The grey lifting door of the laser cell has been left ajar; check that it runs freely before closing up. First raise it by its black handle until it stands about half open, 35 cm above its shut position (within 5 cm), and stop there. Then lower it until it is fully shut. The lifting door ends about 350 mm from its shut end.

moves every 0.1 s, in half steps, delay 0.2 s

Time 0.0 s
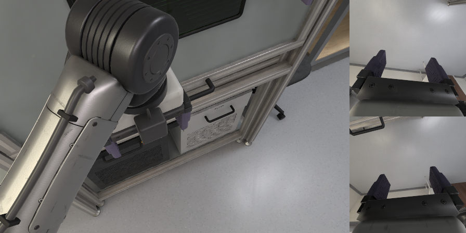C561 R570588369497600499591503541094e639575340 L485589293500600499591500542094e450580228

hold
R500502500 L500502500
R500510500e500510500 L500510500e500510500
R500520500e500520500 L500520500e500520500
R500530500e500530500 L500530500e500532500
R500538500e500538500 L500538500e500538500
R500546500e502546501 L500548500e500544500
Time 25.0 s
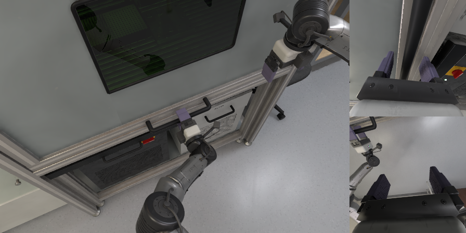C561 R570651369497600499591503541094e640637341 L498719372458500591501600500061e484671273

L513502468e488492492
L520502457
L525500452500500500518
L526500444
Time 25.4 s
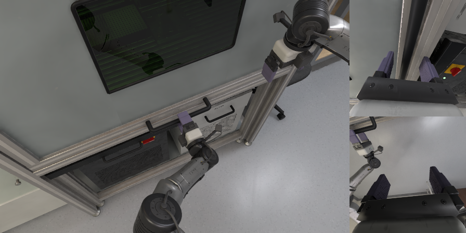C561 R570651369497600499591503541094e640637341 L500719368458500591501600500061e482670272

L523500440500500500532e480494486
L524500439
L524500439
L526500439
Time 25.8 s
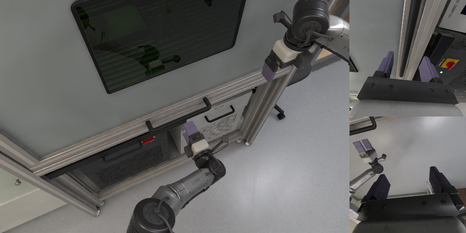C561 R570651369497600499591503541094e640637341 L505719357459500591501600500066e478669269

L526502444e492502489
L522500453
L517500464
L512502475
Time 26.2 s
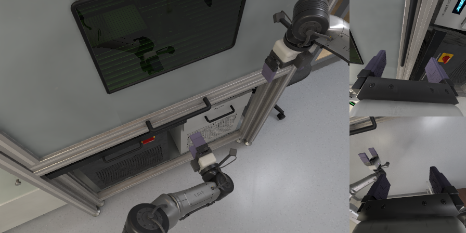C561 R570651368497600499591503541094e640637341 L510719344459500591501600500093e475670266

L509500485e494512493
L506500492
hold
hold
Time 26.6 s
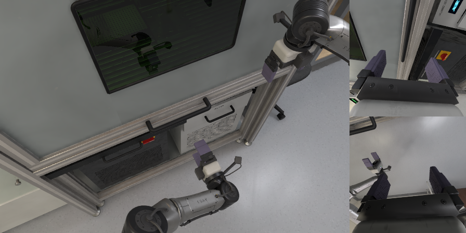C561 R570651369497600499591503541094e640637341 L513719338459500591501600500093e474671265

hold
hold
hold
hold
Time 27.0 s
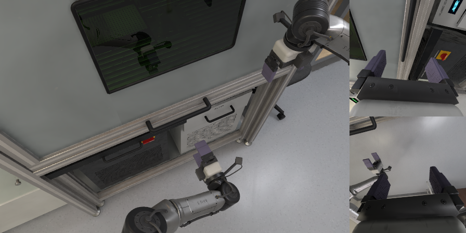C561 R570651369497600499591503541094e640637341 L513719338458500591501600500093e474672264

hold
hold
hold
hold
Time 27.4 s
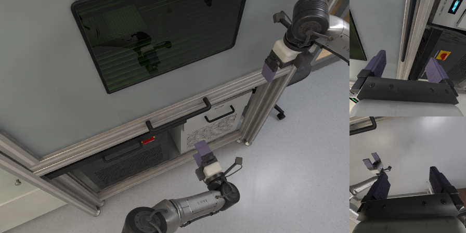C561 R570651369497600499591503541094e640637341 L513719338458500591501600500093e474672264

hold
hold
hold
hold
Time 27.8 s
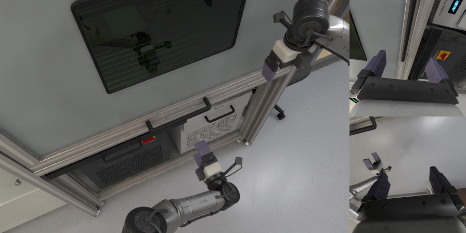C561 R570651369497600499591503541094e640637341 L513719338458500591501600500093e474672264

done
